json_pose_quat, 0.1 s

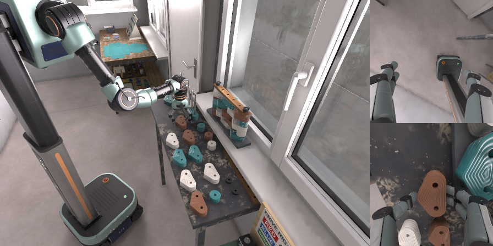R 440 -420 32, 0 0 -100, 77 -63 0, 52, tips 0 -36 145, 12 33 146, -12 33 146. L 424 326 176, 0 0 -100, 0 -100 0, 126, tips 0 75 145, 12 -74 147, -12 -74 147. Base. Camera -295 -1039 782, 61 49 -62, 62 -78 0
{"right": {"position": [0.440, -0.420, 0.032], "rotation": [0.000, -0.904, -0.428, 0.001], "gripper": 0.052, "thumb": [0.000, -0.036, 0.145], "index": [0.012, 0.033, 0.146], "middle": [-0.012, 0.033, 0.146]}, "left": {"position": [0.424, 0.326, 0.176], "rotation": [0.000, 1.000, 0.000, 0.000], "gripper": 0.126, "thumb": [0.000, 0.075, 0.145], "index": [0.012, -0.074, 0.147], "middle": [-0.012, -0.074, 0.147]}, "base": [0.000, 0.000, 0.000]}

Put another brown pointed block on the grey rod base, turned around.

{"right": {"position": [0.440, -0.419, 0.053], "rotation": [-0.002, -0.892, -0.452, -0.004], "gripper": 0.037, "thumb": [0.000, -0.012, 0.139], "index": [0.012, 0.016, 0.143], "middle": [-0.012, 0.017, 0.142]}, "left": {"position": [0.424, 0.327, 0.176]}}
